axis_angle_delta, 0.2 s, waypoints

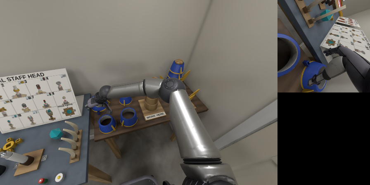R 556 128 107, 37 -3 -93, 8 100 0, 81, tips 13 -10 103, 20 89 104, 5 90 105, -8 33 56. Base. Head -15 46. Camera 129 -22 626, 67 -18 -72, -26 -97 0

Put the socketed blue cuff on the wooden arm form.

position: 0.0 0.2 -0.4; thumb: 0.0 0.5 0.1; index: 0.0 -0.2 0.1; middle: 0.0 -0.3 0.0; ring: 0.0 0.0 0.0
base: 0.0 0.0 0.0
